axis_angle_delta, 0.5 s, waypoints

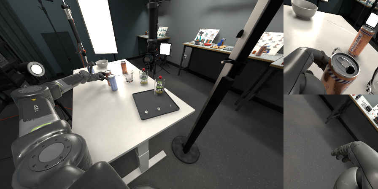R 355 -428 301, 0 0 -100, 100 0 0, 96, tips 15 -12 123, 21 106 124, 4 106 125, -13 107 122, -28 104 102. L 468 755 74, 74 -35 -58, -42 -91 0, 58, tips 15 -10 124, 24 -83 125, 6 -83 125, -10 -40 62, -21 -39 58. Base. Head 39 36. Camera 91 57 462, 59 52 -62, 63 -77 -4

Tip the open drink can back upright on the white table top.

right position: 0.0 0.0 0.0
left position: -5.5 1.2 4.6; gripper: 6.6; thumb: 0.0 0.4 0.0; index: 0.0 -0.4 0.0; middle: 0.0 -0.4 0.0; ring: 0.0 0.0 0.3; little: 0.0 0.0 0.1
head: -0.1 -0.1
